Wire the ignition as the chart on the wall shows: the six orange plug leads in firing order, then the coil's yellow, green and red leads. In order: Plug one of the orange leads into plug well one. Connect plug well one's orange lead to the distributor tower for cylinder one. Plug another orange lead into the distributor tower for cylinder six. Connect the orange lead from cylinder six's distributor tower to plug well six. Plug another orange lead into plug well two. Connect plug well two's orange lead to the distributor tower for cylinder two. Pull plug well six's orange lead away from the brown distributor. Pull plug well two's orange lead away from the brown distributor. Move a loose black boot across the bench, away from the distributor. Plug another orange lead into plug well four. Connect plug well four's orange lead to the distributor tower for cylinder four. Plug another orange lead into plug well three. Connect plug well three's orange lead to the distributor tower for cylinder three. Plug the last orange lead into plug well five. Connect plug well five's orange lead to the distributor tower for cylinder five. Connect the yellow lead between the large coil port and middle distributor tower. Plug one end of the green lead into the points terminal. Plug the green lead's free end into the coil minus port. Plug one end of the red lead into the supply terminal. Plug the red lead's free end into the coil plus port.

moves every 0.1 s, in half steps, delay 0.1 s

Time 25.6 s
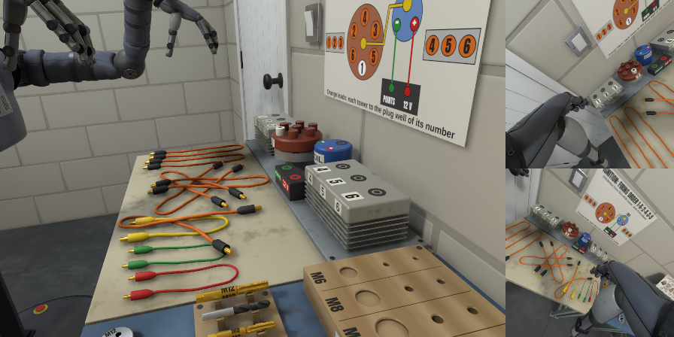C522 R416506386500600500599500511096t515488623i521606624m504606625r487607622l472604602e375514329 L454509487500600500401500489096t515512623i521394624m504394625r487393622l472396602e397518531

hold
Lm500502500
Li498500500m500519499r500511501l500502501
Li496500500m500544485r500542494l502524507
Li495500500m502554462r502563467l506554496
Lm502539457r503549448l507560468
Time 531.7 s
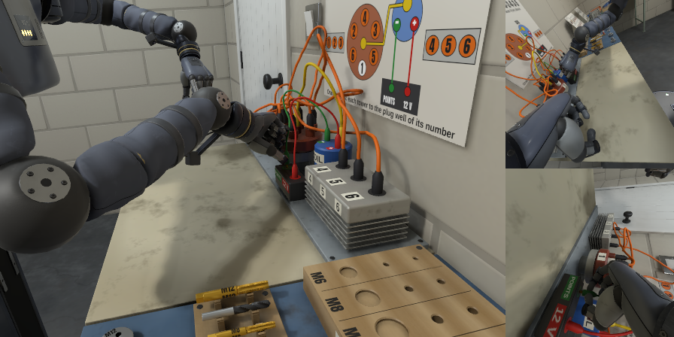C522 R510564417577564499502500600000t518536607i519556611m507545562r489543555l478543550e439537322 L449546485485598490447500585011t517471606i518435607m507456574r490460566l478461559e379476546

R501506496t503519488i504479485
Rt503522486i504478483
Rt504524484i506476481l501500500
Rt504525482i506474479
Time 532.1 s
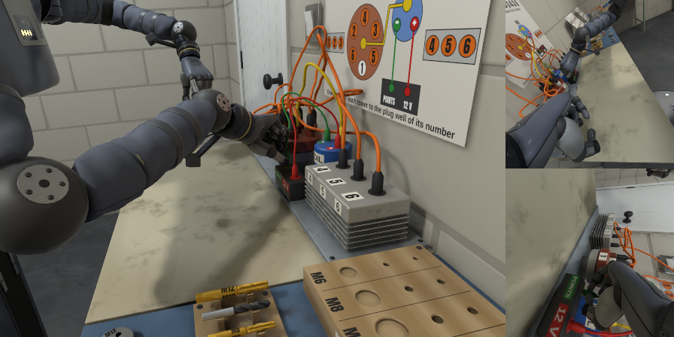C522 R510565416576564499502500600000t517536607i518556611m507545563r490543556l478542551e439537322 L449546485485598490447500585011t517471606i518435607m507456574r490460566l478461559e379476546

hold
hold
R502506500
R502508500
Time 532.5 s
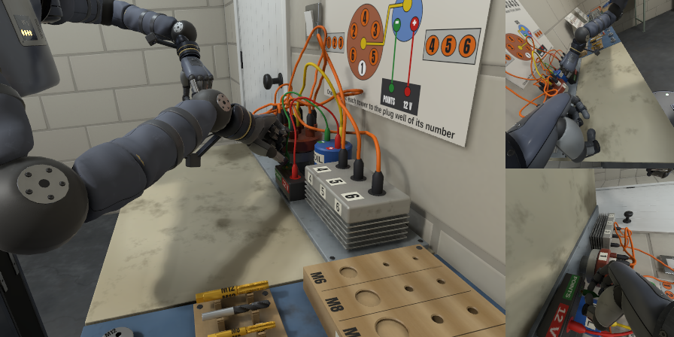C522 R510565416576564499502500600000t517536607i518556611m507545563r490543556l478542551e439537322 L449546485485598490447500585011t517471606i518435607m507456574r490460566l478461559e379476546

R500510500
R498510498
R501510496
R503512495
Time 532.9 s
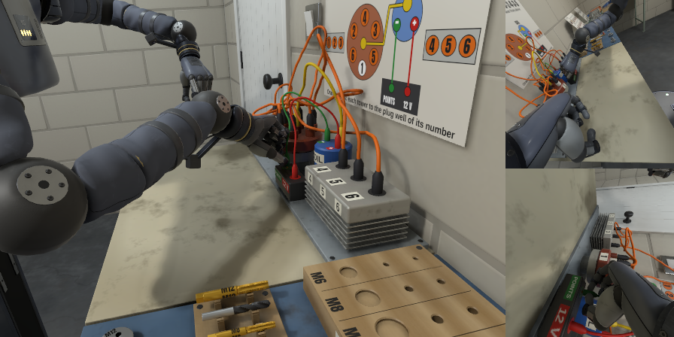C522 R510565417577564499502500600000t517536607i518556611m507545563r490543556l478542551e439537322 L449546485485598490447500585011t517471606i518435607m507456574r490460566l478461559e379476546

R503512495
R505514497
R504512499
R502512498
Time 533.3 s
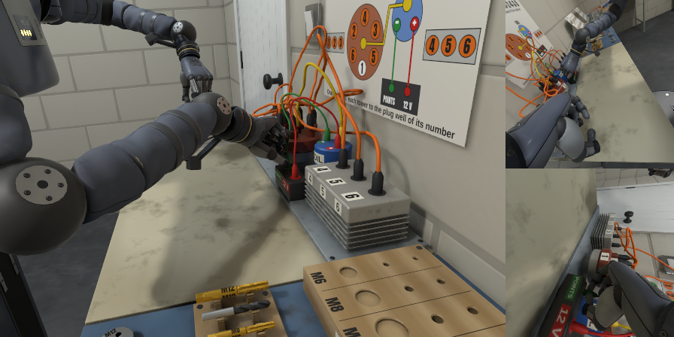C522 R511566417577564499502500600000t517536607i518556611m507545563r490543556l478542551e439537322 L449546485485598490447500585011t517471606i518435607m507456574r490460566l478461559e379476546

R500512498
R499512496
R501510494
hold
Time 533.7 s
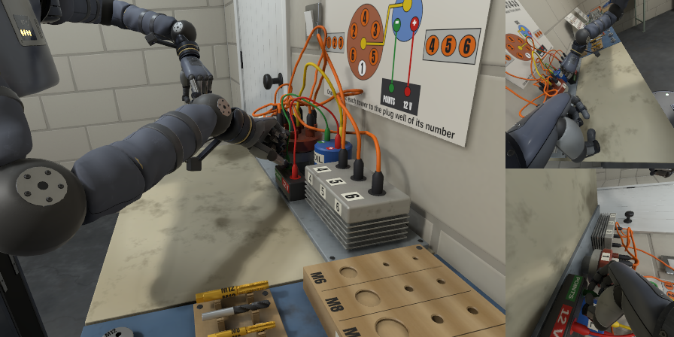C522 R510566417577564499502500600000t517536607i518556611m507545563r490543556l478542551e438537322 L449546485485598490447500585011t517471606i518435607m507456574r490460566l478461559e379476546

R503510495
hold
hold
R501502496
R499496496
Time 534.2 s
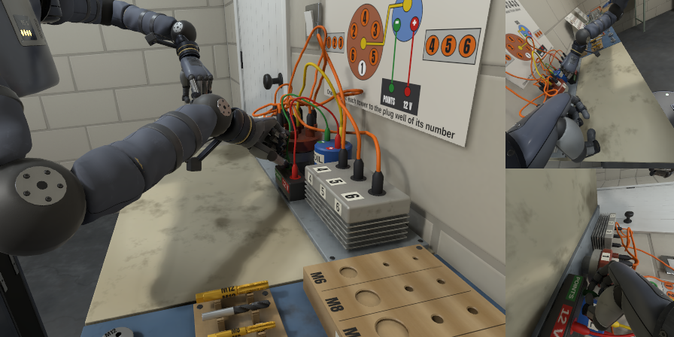C522 R510566416577564499502500600000t517536607i518557611m507545563r490543556l478542551e439537322 L449546485485598490447500585011t517471606i518435607m507456574r490460566l478461559e379476546

R499494496
hold
hold
R498496498i506474480
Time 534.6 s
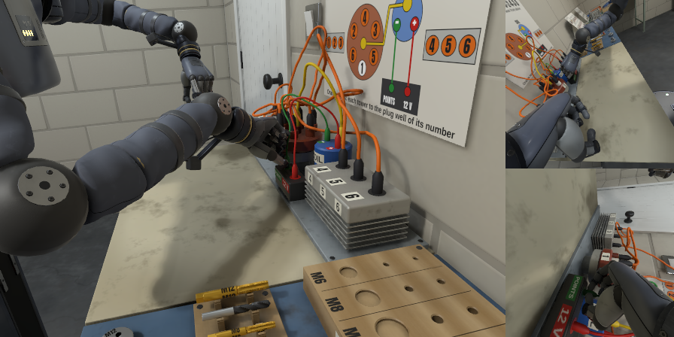C522 R510566416576565499502500600000t517536608i518557611m507545563r490543556l478542551e439537322 L450546485485598490447500585011t517471606i518435607m507456574r490460566l478461559e379476546

R498498498t502518488i504481485m500499502r500499502l500499501
R499500496t501505496i501496493m500499506r500499503l501499503
R498498498t500494499i499507496m500498508r500498508l501498507
R488486498t500491500i499508497m500499508r500498507l501499504
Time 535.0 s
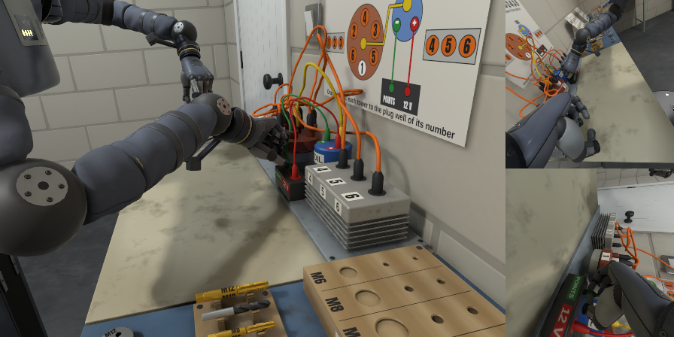C522 R510566416576564498502500600000t517537607i518558609m507544567r490542559l478541553e438537322 L450546485485598490447500585011t517471606i518435607m507456574r490460566l478461559e379476546

R476472499t500490502i499508499m500499504
R468462497t500496500i500504500m500500502r500500502l500500502
R464454494t500500499i500500501m500501502r500500502
R461444490
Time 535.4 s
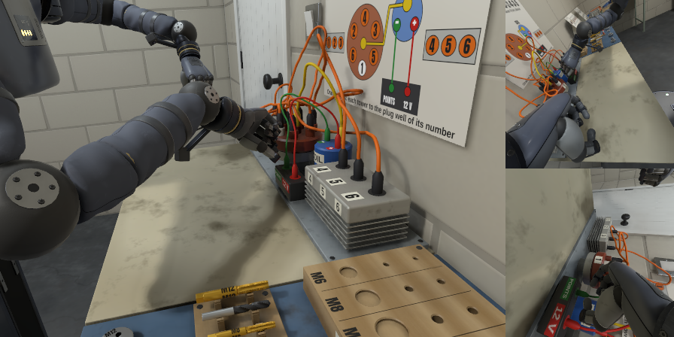C522 R504559415576564499502500600011t518528607i518566607m507543573r490541565l478539558e437536319 L449546485485598490447500585011t517471606i518435607m507456574r490460566l478461559e379476546

R460444485i500499500l500500501
R474464488
hold
Rl501500501
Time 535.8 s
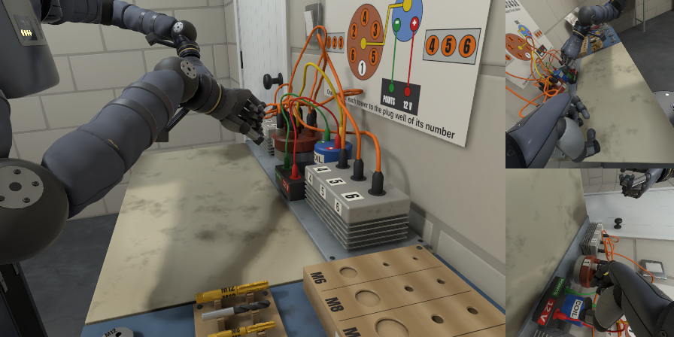C522 R498551413576564499502500600011t517529606i518565608m507543574r490540566l478539559e437535316 L449546485485598490447500585011t517471606i518435607m507456574r490460566l478461559e379476546

R502500502
R501498496
R502492472500496500500
R507490446500492500500
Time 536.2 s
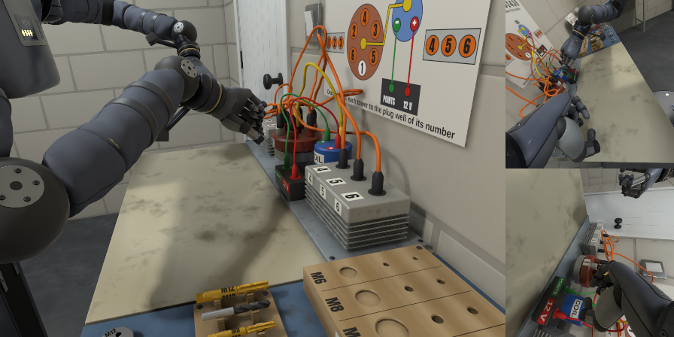C522 R499550411576565499501500600011t517529606i518565608m507543574r490540566l479539560e437533314 L449546485485598490447500585011t517471606i518435607m507456574r490460566l478461559e379476546

R515502448
R522518464502496500500
R530536482500496500500
R534546495
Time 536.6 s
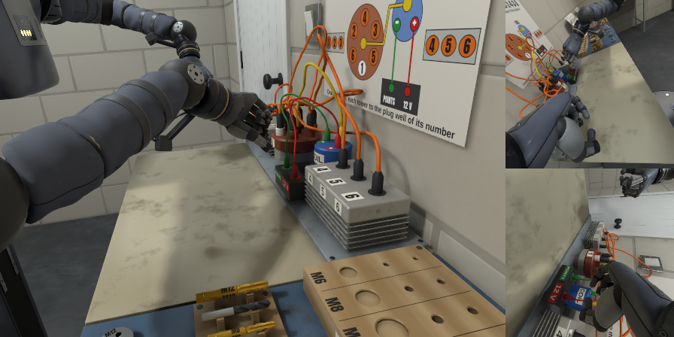C522 R503554403576564502497500600011t517529606i518565608m507543574r490540566l479539560e436528306 L449546485485598490447500585011t517471606i518435607m507456574r490460566l478461559e379476546

R533548501
R531544500
R529534500
R522528501
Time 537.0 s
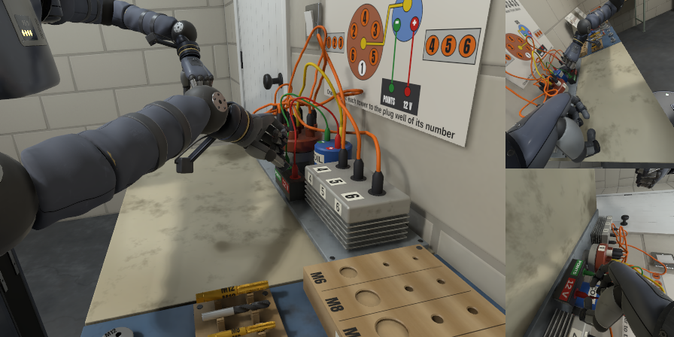C522 R510563403576564502497500600011t517529606i518565608m507543574r490540566l479539560e437529308 L449546485485598490447500585011t517471606i518435607m507456574r490460566l478461559e379476546

R518522502
R516516501
R510508500
hold
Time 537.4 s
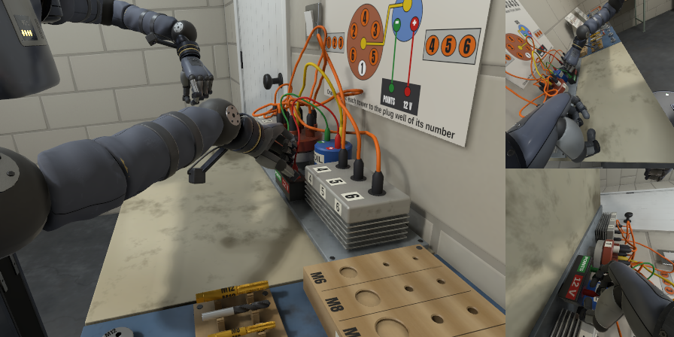C522 R514566403577564502497500600011t517529606i518565608m507543574r490540566l479539560e438530310 L449546485485598490447500585011t517471606i518435607m507456574r490460566l478461559e379476546

hold
Rt500504500i500496500
Rt500505500i500495500
hold
Ri501495500
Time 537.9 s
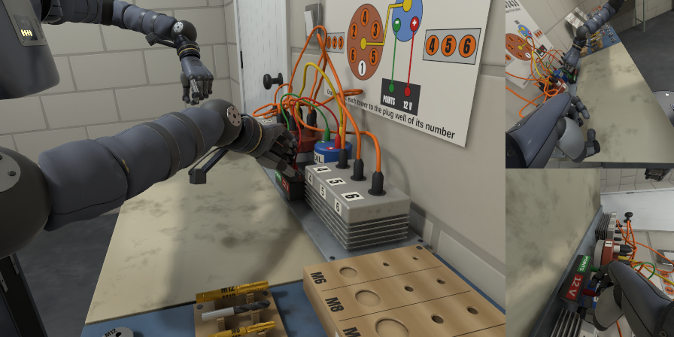C522 R514566403577564503497500600006t517532606i518562608m507543574r490540566l479539560e438530310 L449546485485598490447500585011t517471606i518435607m507456574r490460566l478461559e379476546

Rt500501500i501495500
Rt500502500i501495500
Rt500503500i499500500
R500502498t500503500
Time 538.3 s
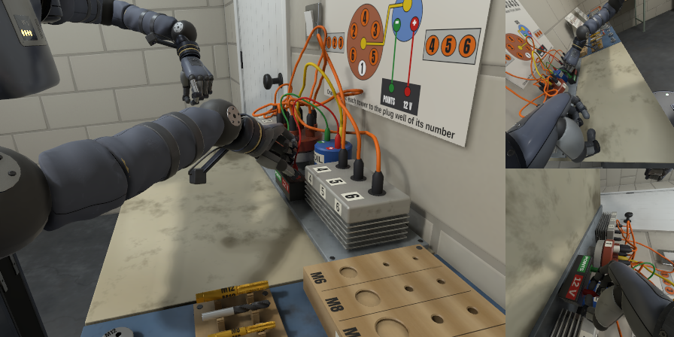C522 R513566403577564503496500600001t517535606i519557608m507543574r490540566l479539560e438530310 L449546485485598490447500585011t517471606i518435607m507456574r490460566l478461559e379476546

Rt501507496i502491495m500500499r500500498l500500499
Rt502513492i503484491m500500497r500500497l500500497
Rt502511493i503485492r500500497
Rt502514491i503484490m500500497r500500497l501500497
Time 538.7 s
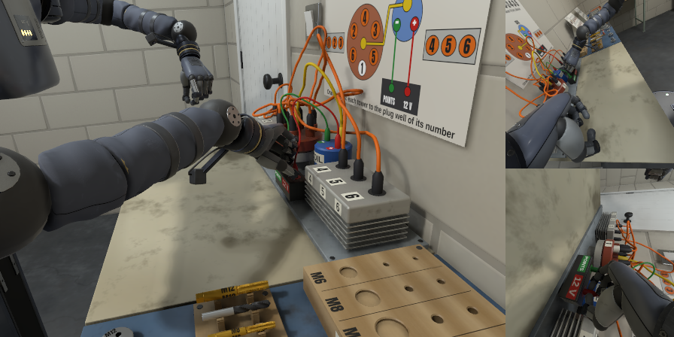C522 R514566403577564503496500600000t518536606i519557608m507544572r490540564l479539558e438530310 L449546485485598490447500585011t517471606i518435607m507456574r490460566l478461559e379476546

Rt502517489i504482488m500500497r500500497
Rt503519488i505480486m500500497r500500497l501501498
Rt503521486i505478484m500500497r500500497l500500498
Rt503522485i505477483m500500497l500500498
